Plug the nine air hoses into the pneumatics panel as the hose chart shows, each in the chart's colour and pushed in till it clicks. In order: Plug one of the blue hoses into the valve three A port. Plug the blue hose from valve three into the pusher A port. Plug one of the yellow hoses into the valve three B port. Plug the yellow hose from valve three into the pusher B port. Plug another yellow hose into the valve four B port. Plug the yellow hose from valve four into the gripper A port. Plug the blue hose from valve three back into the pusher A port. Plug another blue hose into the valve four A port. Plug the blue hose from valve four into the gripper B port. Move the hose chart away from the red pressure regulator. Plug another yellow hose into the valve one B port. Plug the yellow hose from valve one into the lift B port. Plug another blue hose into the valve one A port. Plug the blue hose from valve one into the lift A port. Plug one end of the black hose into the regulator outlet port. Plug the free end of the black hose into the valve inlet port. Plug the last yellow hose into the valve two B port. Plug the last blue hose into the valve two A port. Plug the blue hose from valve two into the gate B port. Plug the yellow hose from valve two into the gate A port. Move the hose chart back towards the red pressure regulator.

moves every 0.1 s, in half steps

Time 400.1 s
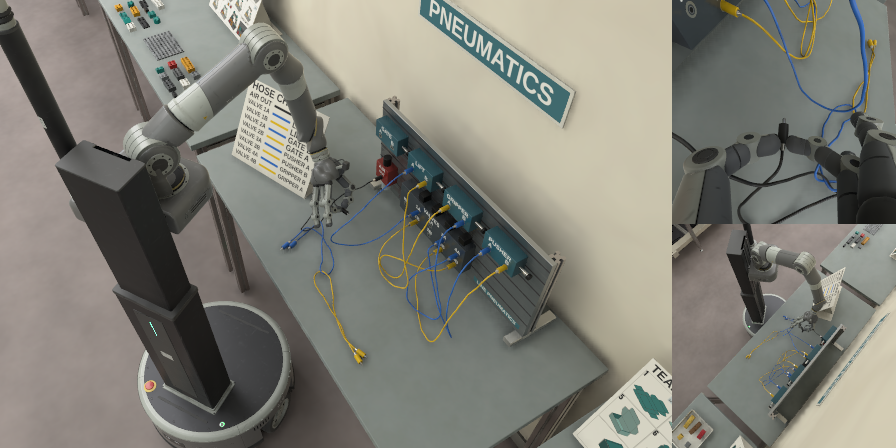C549 R497857569538576447438478425006t500483658i530596676m500513661r470594676e449712578

R514504515486436503500t500521486m500468476e488496517
R513504513486436501500r500501500e489496513
R513504511485434499500t500522485m500467475e492498510
R516502508487434497500m500466474e500502502
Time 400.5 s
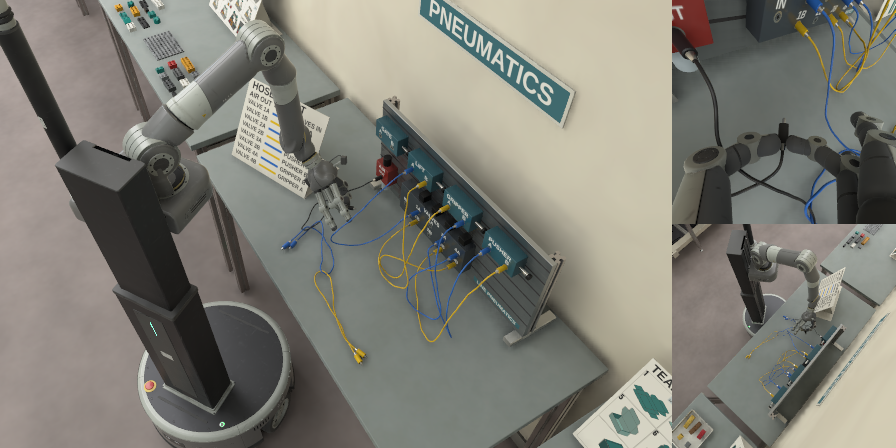C549 R501858573560571463481468407005t500484659i530596676m500513661r470596676e447712581

R525500502486438495500e508504492
R537498493484444494500t500523484m500465472r500499500e517508484
R551492480483448490500e523512474
R561488473483452488500e527512465
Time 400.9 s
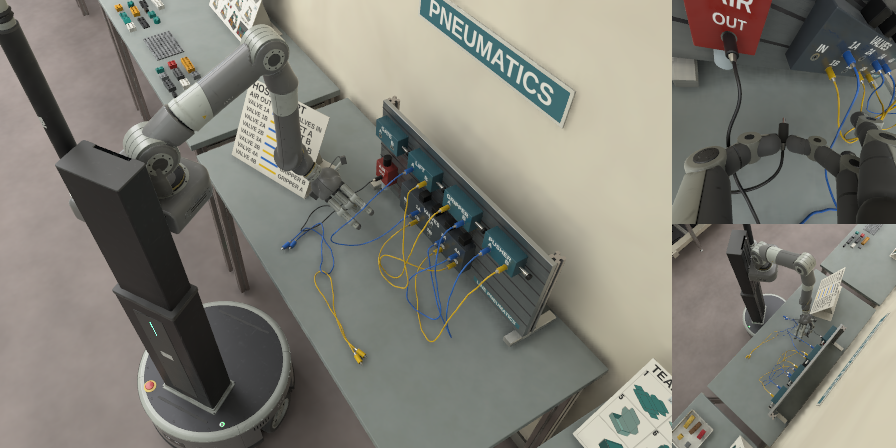C549 R510857571575564483518455412005t500484659i530596676m500513662r470594676e450713578

R566486468484454485500
R566486468484458485500
R565486470480470484500
R564482475476484485500
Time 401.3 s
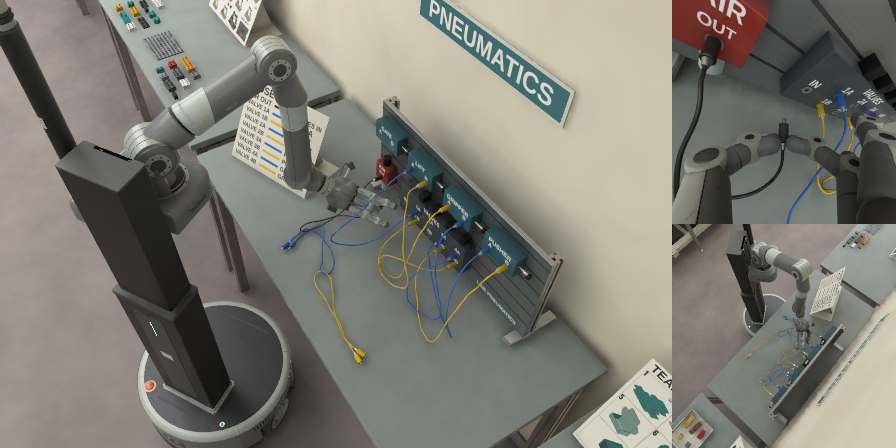C549 R525853565584554496535440428005t500484659i530596676m500513662r470594676e455717572

R557482482472500488500
R548486486472512488500
R537488491477512491500
R525492494484510494500
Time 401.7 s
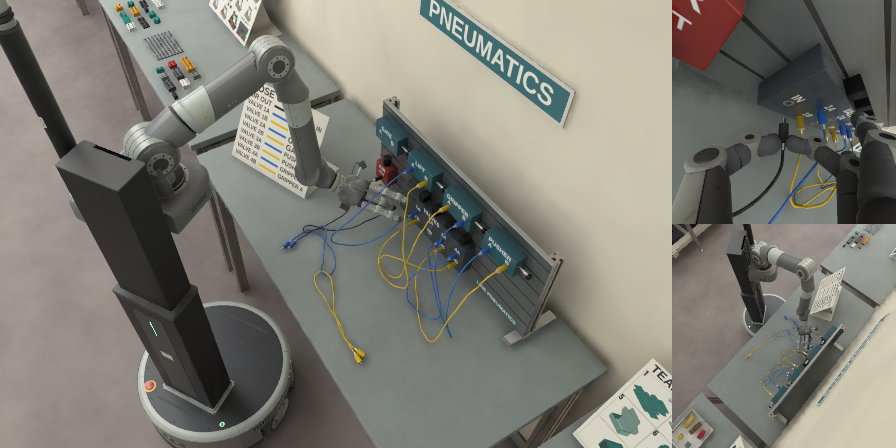C549 R534850562586547482527426439005t500484659i530596676m500513662r470595676e453721579

R515494494491508496500t500522485i500499500m500466474r500499501
hold
Rt500519487i500498500m500470478r500498501
R500500500t500516489i500495502m500474482r500494502
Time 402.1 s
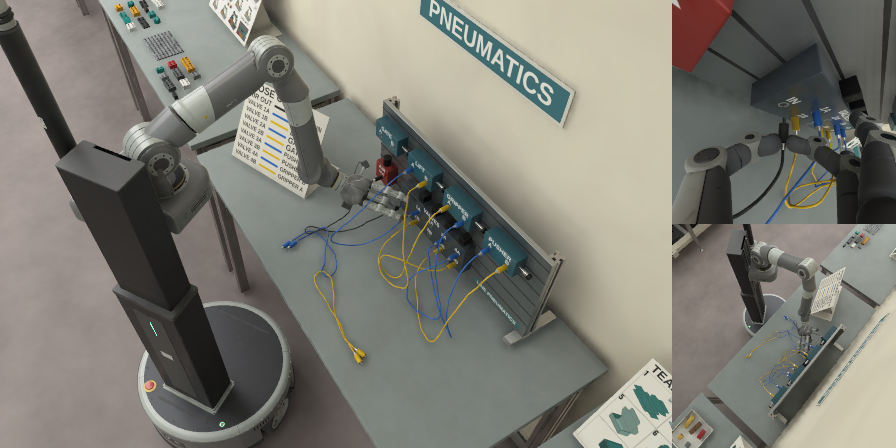C549 R536850562586545479525424440005t500484659i530594677m500513662r470593677e452723582

Rt500513492i500494502m500479487
Rt500512493i500498501m500480488r500498501
R500498502i500501499r500502499
R508498506498500500500
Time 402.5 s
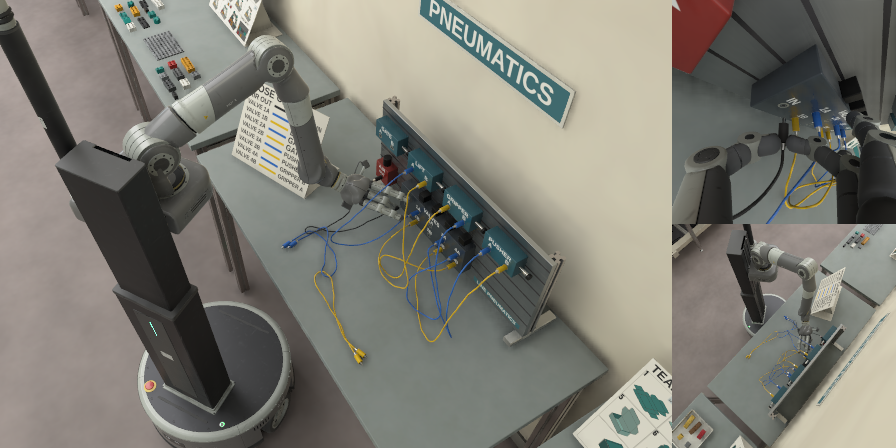C549 R536850562586545478525424440005t500484659i530590678m500513662r470590678e452723582

R515496511497498503500i500503499r500504499
R517498512
R517498510
R512500507
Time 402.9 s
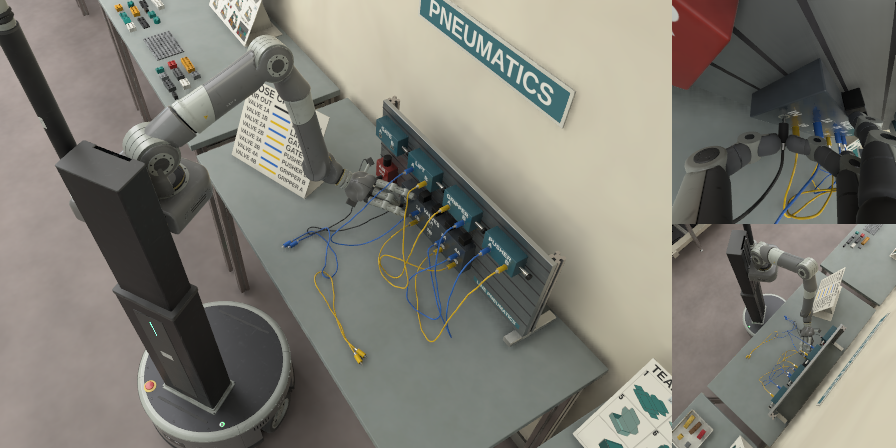C549 R540850564586546478526423441005t500484659i530593677m500513662r470594677e452723582

R510498506500498498500
R507498503503488493500t500513492i500501499m500479487r500500499
R506498501507478486500t500515490m500476483
R505500497508472482500t500517489m500473481
